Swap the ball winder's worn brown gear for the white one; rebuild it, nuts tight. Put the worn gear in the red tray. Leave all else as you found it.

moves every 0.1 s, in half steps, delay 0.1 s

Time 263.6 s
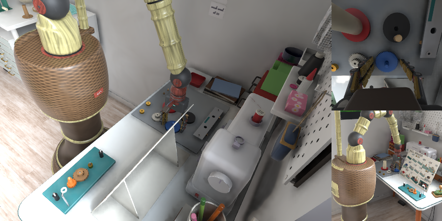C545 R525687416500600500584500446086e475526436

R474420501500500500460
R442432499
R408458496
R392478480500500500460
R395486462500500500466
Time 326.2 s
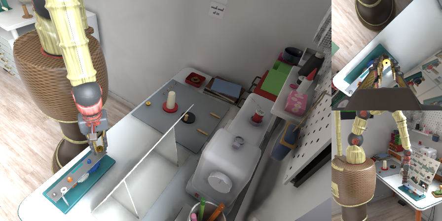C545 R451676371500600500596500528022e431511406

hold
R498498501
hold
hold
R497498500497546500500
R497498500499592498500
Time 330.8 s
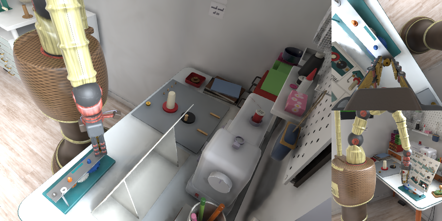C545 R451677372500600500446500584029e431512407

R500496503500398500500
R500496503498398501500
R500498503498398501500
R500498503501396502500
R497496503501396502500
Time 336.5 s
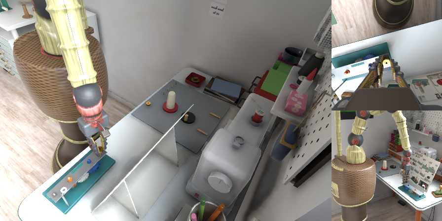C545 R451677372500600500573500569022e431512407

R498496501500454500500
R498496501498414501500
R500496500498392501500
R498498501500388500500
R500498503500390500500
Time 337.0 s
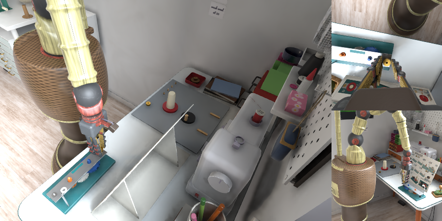C545 R451677371499600500516501599030e431512407

R498498504500390500500
R498496504500390500500
R497496503501390502500
R498496501501390502500
R500498503500390500500
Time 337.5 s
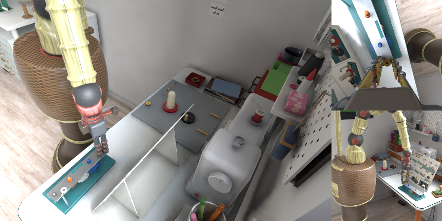C545 R451677371500600500423500564030e431512406

R500498503500390500500
R500496503500390500500
R500496503500390500500
R497498503498390501500
R498498501498390501500
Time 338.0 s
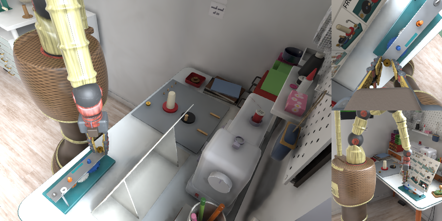C545 R451677372500600500406500466030e431512406

R500496503500390500500
R500496503500390500500
R498498504500390500500
R500498503500390500500
R498496501498390501500
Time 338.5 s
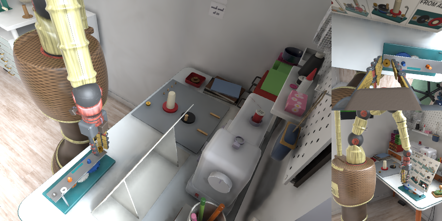C545 R451677372500600500481500402030e431512406

R498496501498390501500
R500496503500390500500
R500498503500390500500
R500498503498390501500
R500496503498390501500
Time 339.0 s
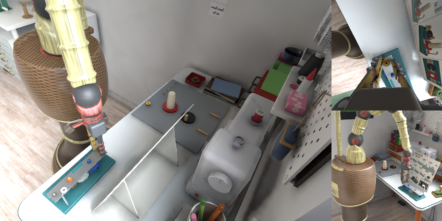C545 R451678371500600500575500434030e431512406

R500496503500390500487
R497496503500390500500
R497496503500406500500
R500496503500482500500
R500498503500564500500
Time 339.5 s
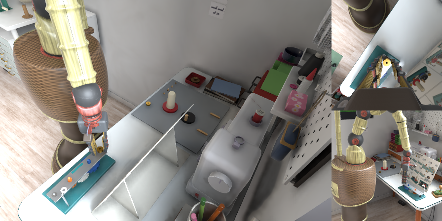C545 R451677372500600500598500518024e431512406

R498498501500604500500
R498498501500610500500
R498498501500610500500
R498498501500610500500
R498498501500612500500
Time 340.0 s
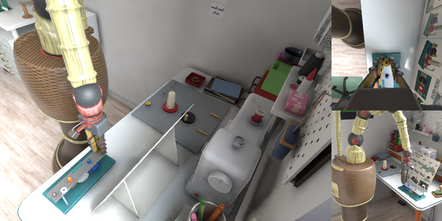C545 R451677372500600500572500431022e431512406

R498498501499612498500
R500498503499610498500
R500498503500610500500
R500498503500610500500
R500498503499610498500
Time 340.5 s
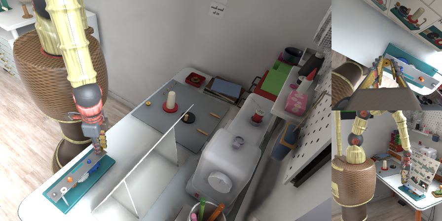C545 R451677371499600500476500403022e431512406

R500498503499610498500
R500498503499610498500
R501498502499610498500
R501498502499610498500
R501498502500610497500
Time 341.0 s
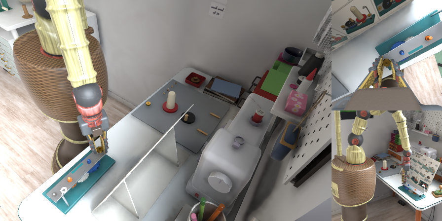C545 R451677372499600500404499471022e431512407

R501498502500610497500
R501498502499610498500
R501496502499610498500
R501496502499610498500
R500498500499612498500
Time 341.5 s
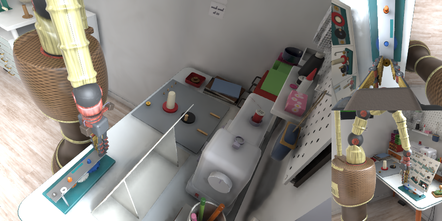C545 R451678372499600500426499567022e431512407

R500498500499612498500
R500498500499610498500
R500496500499610498500
R500496500499610498500
R500496500499610498500
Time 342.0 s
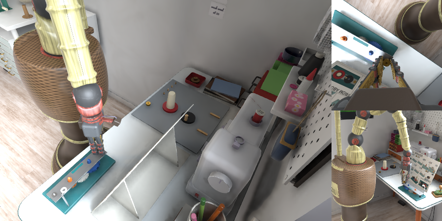C545 R451678372500600500521500598022e431512406

R500496500497602500500
R500496500498564501500
R500496500500524500500
hold
hold
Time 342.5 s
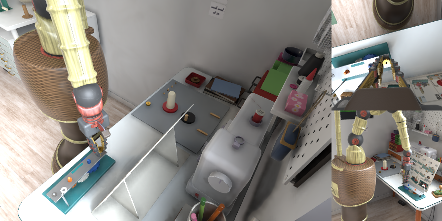C545 R451678372500600500573500569022e431512406

R500496500499498498514
R500496500499490498508
R500496500500452500500
R500496500498412501500
R498498501500394500500
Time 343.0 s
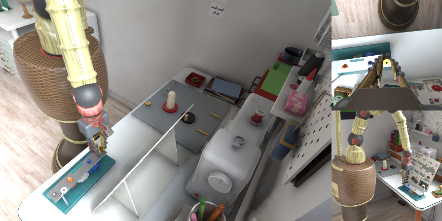C545 R451677371500600500546500589030e431512407

R498498504500390500500
R498496504500390500500
R498496504500390500500
R498496501500390500500
R498498501500390500500
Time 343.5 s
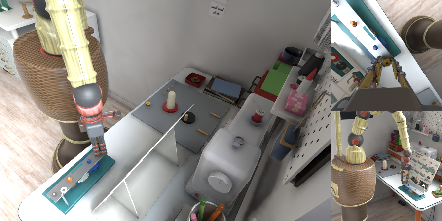C545 R451677371500600500447500585030e431512406

R500498503498388501500
R500498503498388501500
R498496504500390500500
R497496503501390502500
R498496501500390500500
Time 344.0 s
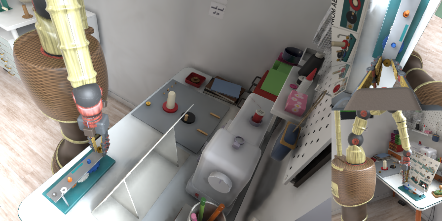C545 R451678372500600500400500496030e431512406

R500498503500390500500
R500498503498390501500
R500498503498390501500
R500496503500390500500
R498496504500390500500
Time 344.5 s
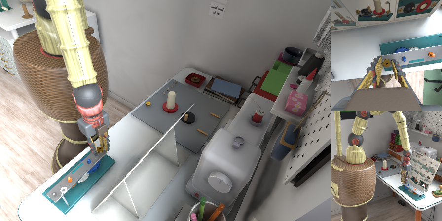C545 R451678371500600500452500412030e431512406

R498496501498390501500
R498496501498390501500
R500496503500390500500
R500498503501390502500
R500498503498390501500
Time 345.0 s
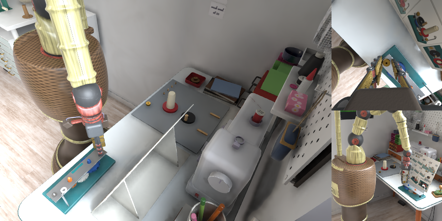C545 R451678372500600500552500414030e431512406

R500496503498390501500
R500496503500390500500
R498496501500390500487
R498498501500390500500
R500496503500406500500
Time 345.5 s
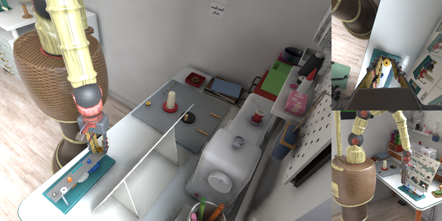C545 R451678371500600500600500501030e431512406

R500496503500482500500
R498496501500564500500
R498496501499604498500
R498496501499612498500
R498496501500612500500
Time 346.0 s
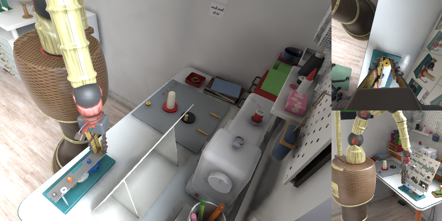C545 R451678372500600500590500456022e431512406

R498496501500612500500
R498496501500610500500
R498496501500610500500
R498496501500610500500
R500496503499610498500
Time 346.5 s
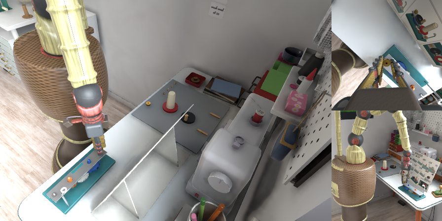C545 R451678372499600500508500400022e431512406

R500496503499610498500
R500496503500610500500
R500496503500610500500
R500496503499612498500
R500496503499612498500
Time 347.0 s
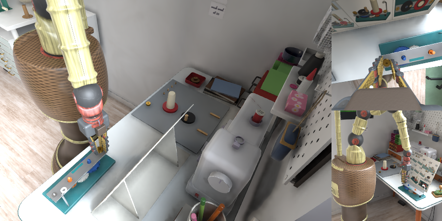C545 R451678372499600500418499443022e431512406

R500496503499610498500
R501496502500610497500
R501496502499610498500
R501496502499610498500
R501496502499610498500
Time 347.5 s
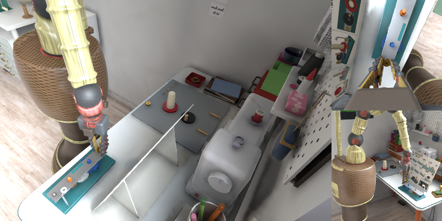C545 R451678372499600500409499542022e431512406

R501496502499610498500
R501496502499610498500
R500496500499610498500
R500496500499610498500
R500496500499612498500
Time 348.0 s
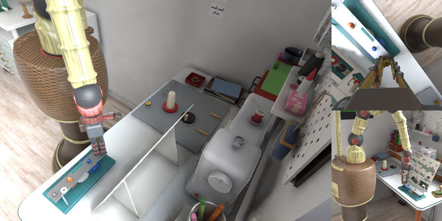C545 R451678372499600501489499599022e431512406

R500496500497612500500
R500496500497610500500
R500496500497602500500
R500496500499564498500
hold
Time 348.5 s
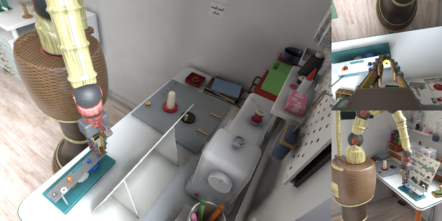C545 R451678372500600500571500570022e431512407

hold
R500496500498500501514
R500496500498492501508
R500496500499452498500
R500496500499412498500
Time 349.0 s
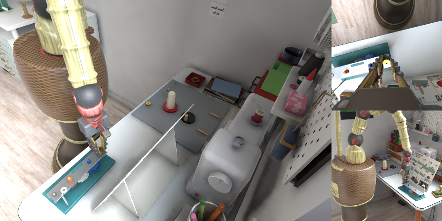C545 R451678372500600500562500578022e431512407

R500496500500392500500
R498498501500388500500
R498498504500388500500
R498496504498390501500
R500496503498390501500
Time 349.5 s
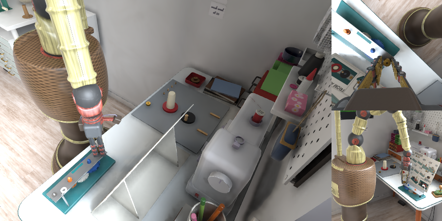C545 R451678371500600500465500594030e431512407

R500496503500390500500
R498496501500390500500
R498496501500390500500
R498498501501390502500
R500498503500390503500
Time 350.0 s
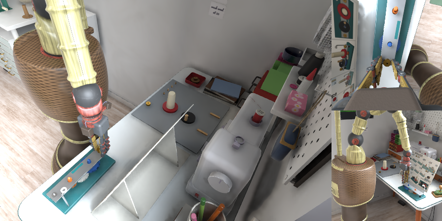C545 R451678371500600500402500517030e431512406

R500496503500390500500
R498496504500390500500
R497498503500390500500
R500498503500390500500
R500496503500390500500
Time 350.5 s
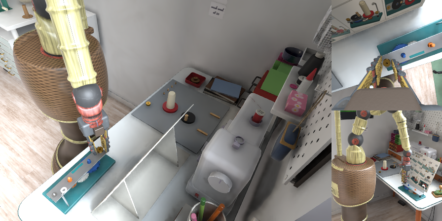C545 R451678372500600500435500424030e431512406

R500496503498390501500
R498498501498390501500
R498498501500390500500
R500496503500390500500
R500496503500390500500
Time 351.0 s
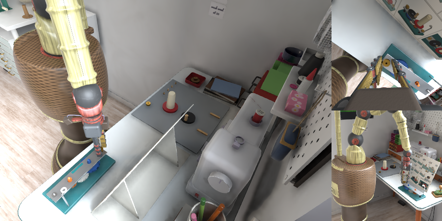C545 R451678371500600500532500405030e431512406

R500496503498390501500
R497498503498390501500
R498498504500390500500
R500496503500390500487
R498496501500390500500
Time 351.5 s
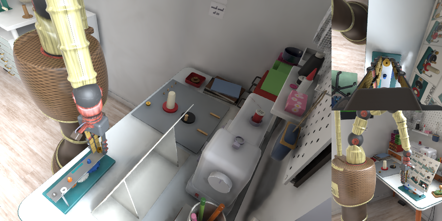C545 R451678372500600500598500480030e431512406

R500496503500398500500
R500496503500436500500
hold
R498496501500496500500
hold
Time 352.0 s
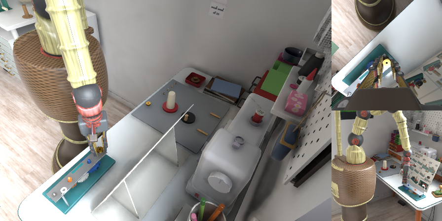C545 R451678372500600500596500529023e431512406

hold
hold
R500496503500546500500
R500496503500592500500
R500496503500608500500
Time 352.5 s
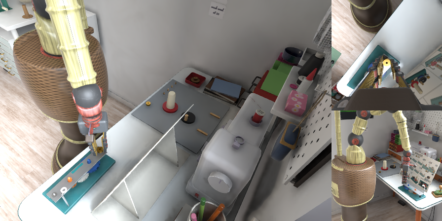C545 R451678372500600500600500496022e431512406

R500496503500608500500
R500496503499608498500
R501496502499610498500
R501496502500610500500
R501496502499608498500
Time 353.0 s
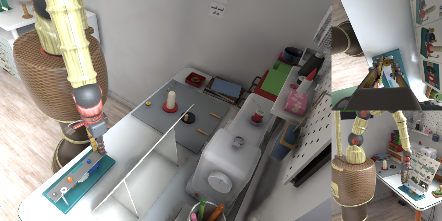C545 R451678372499600500548500412022e431512406

R501496502499608498500
R501496502499608498500
R501496502499608498500
R500496500499610498500
R500496500499610498500
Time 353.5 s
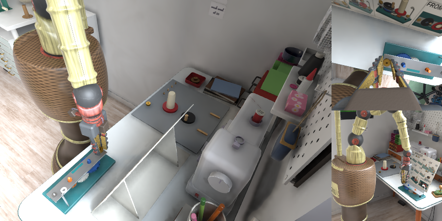C545 R451678372499600500451500413022e431512406

R500496500499608498500
R500496500499608498500
R500496500499604498500
R498496501500462500500
hold
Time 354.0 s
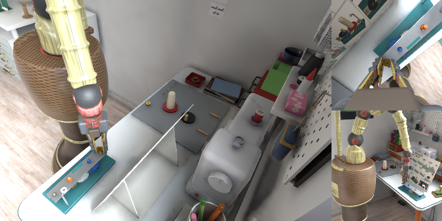C545 R451678372500600501407500462023e431512406

hold
hold
hold
R500496503500532500490
R500496503500560500500
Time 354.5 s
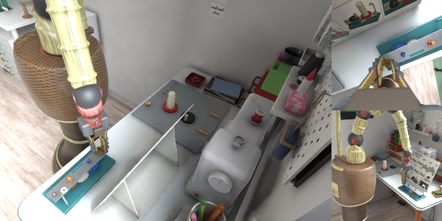C545 R451678372500600501413500450022e431512406

R500496503498562501500
R498496504498548501500
R498496504500528500500
hold
hold
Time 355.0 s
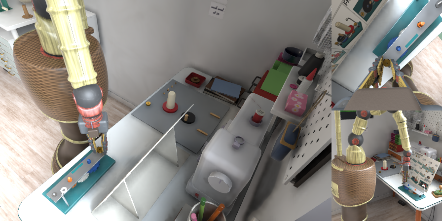C545 R451678371499600500401499483022e431512406

hold
hold
R498496504500502500516
hold
R498496504500500500500
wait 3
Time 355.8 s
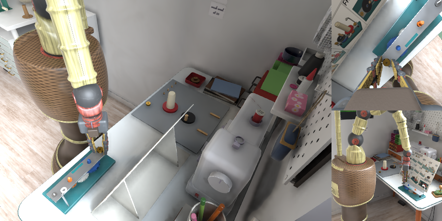C545 R451678372499600500401499484037e431512406

hold
hold
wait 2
R501480504
R504462507500498500500
R511452522500488500500
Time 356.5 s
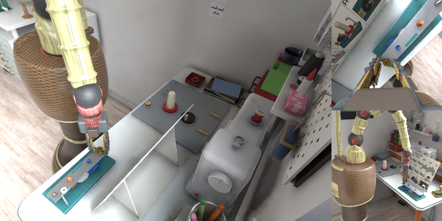C545 R451676372499600500401499484038e430509408

R518456540500476500500
R528472552500468500500
R532490560500464500500
R531500562502462499500
R531500562502462499500
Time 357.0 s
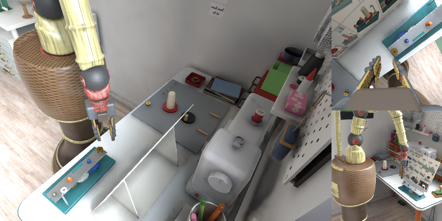C545 R457669384499600500409499459038e434504418

R530500564502462499500
R531498565502462499500
R531498565502462499500
R531498562502462499500
R531500562502462499500
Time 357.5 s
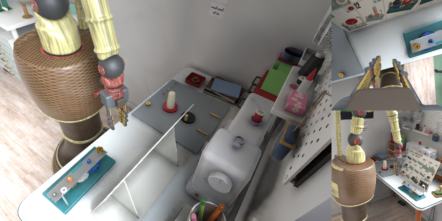C545 R466669401499600500430499429038e440502428

R531500562502462499500
R531500562502462499500
R530498564502462499500
R530498564502462499500
R531500562502462499500
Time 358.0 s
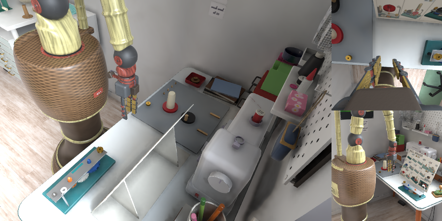C545 R475670418499600500459499409038e446502438

R530500561503462500500
R530500561503462500500
R531500562502462499500
R530500564502462499500
R528498562502462499500
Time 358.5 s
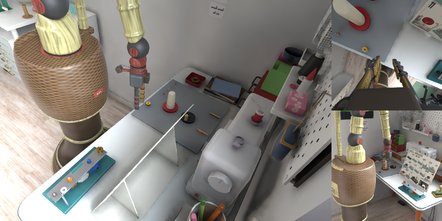C545 R484670435499600499495499400038e453503448

R530498561502462499500
R530504561504462499500
R529512559504464499500
R520538543502474499500
R512560527502484499500
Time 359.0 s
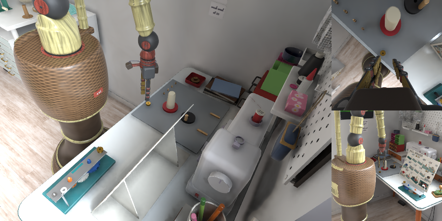C545 R493673451499600500529500404038e460507457

R502556512502492499500
R501536502
R499514498502500499500
R494502499
hold
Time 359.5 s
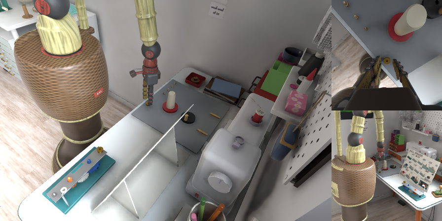C545 R494684453499600500534501406038e466514457

R497498500
hold
hold
R497496497
hold
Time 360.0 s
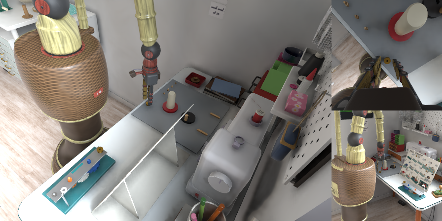C545 R494684453499600500534501406038e466514457

R496498498
hold
hold
hold
R497506500
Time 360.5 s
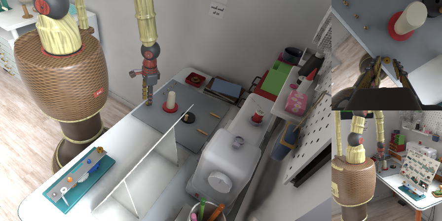C545 R493684453499600500534501406038e466514457

R497518500
R497522500
R500516500
R499508498
hold
